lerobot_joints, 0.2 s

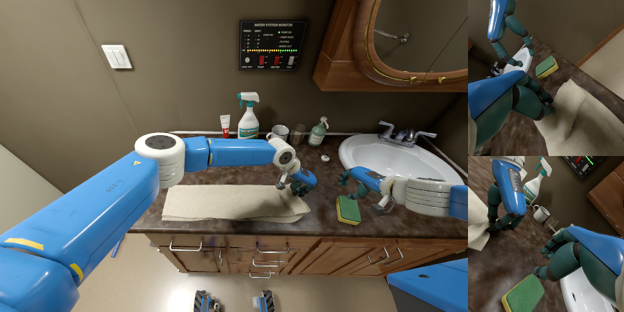R joints 31 106 -65 127 -162 20 -99, 468 -380 947, 17 3 -98, 97 16 17, 32, tips 15 23 125, 21 71 125, 4 70 126. L joints 78 7 -84 66 95 -41 -25, 488 -239 890, 0 0 -100, 2 100 0, 0, tips 15 -34 125, 22 -49 125, 2 -47 124. Torso joints 660. Base. Head 0 46. Camera 134 -4 1452, 70 0 -72, 0 -100 0
{"right_j1.pos": 31.3, "right_j2.pos": 106.4, "right_j3.pos": -65.2, "right_j4.pos": 127.2, "right_j5.pos": -161.6, "right_j6.pos": 20.5, "right_j7.pos": -99.1, "right_grip.pos": 33, "right_thumb_x.pos": 15.3, "right_thumb_y.pos": 23.3, "right_thumb_z.pos": 124.6, "right_index_x.pos": 21.1, "right_index_y.pos": 70.7, "right_index_z.pos": 125.4, "right_middle_x.pos": 4.1, "right_middle_y.pos": 70.0, "right_middle_z.pos": 125.5, "left_j1.pos": 77.7, "left_j2.pos": 7.2, "left_j3.pos": -84.1, "left_j4.pos": 66.2, "left_j5.pos": 95.3, "left_j6.pos": -40.8, "left_j7.pos": -24.6, "left_grip.pos": 0, "left_thumb_x.pos": 14.8, "left_thumb_y.pos": -34.5, "left_thumb_z.pos": 124.7, "left_index_x.pos": 22.1, "left_index_y.pos": -49.0, "left_index_z.pos": 125.3, "left_middle_x.pos": 2.3, "left_middle_y.pos": -47.2, "left_middle_z.pos": 124.3, "t1.pos": 660.0, "forward.pos": 0.0, "left.pos": 0.0, "turn_left.pos": 0.0, "pan.pos": 0.0, "tilt.pos": 45.7}

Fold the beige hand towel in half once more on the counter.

{"right_j1.pos": 31.3, "right_j2.pos": 106.4, "right_j3.pos": -65.2, "right_j4.pos": 127.3, "right_j5.pos": -161.6, "right_j6.pos": 20.6, "right_j7.pos": -99.1, "right_grip.pos": 34, "right_thumb_x.pos": 15.3, "right_thumb_y.pos": 23.4, "right_thumb_z.pos": 124.6, "right_index_x.pos": 21.1, "right_index_y.pos": 70.7, "right_index_z.pos": 125.4, "right_middle_x.pos": 4.0, "right_middle_y.pos": 70.4, "right_middle_z.pos": 125.8, "left_j1.pos": 79.4, "left_j2.pos": 12.1, "left_j3.pos": -84.7, "left_j4.pos": 72.8, "left_j5.pos": 95.2, "left_j6.pos": -40.0, "left_j7.pos": -22.0, "left_grip.pos": 0, "left_thumb_x.pos": 19.6, "left_thumb_y.pos": -69.7, "left_thumb_z.pos": 108.5, "left_index_x.pos": 18.0, "left_index_y.pos": -27.2, "left_index_z.pos": 113.8, "left_middle_x.pos": 5.5, "left_middle_y.pos": -38.3, "left_middle_z.pos": 119.3, "t1.pos": 660.0, "forward.pos": 0.0, "left.pos": 0.0, "turn_left.pos": 0.0, "pan.pos": 0.0, "tilt.pos": 45.7}
